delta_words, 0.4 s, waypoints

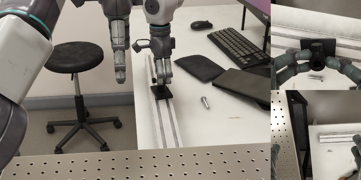R -40 284 636, 0 100 0, -4 0 100, 126, tips 0 -75 146, 12 74 147, -12 74 147. L 58 512 961, 2 100 -6, -15 6 99, 20, tips 0 23 130, 12 -15 131, -12 -14 131. Camera 615, -2 49 87, 100 4 0

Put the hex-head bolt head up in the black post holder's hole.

R right 0 tipaway 0 L right 0 open 13t500503500i500491500m500491500
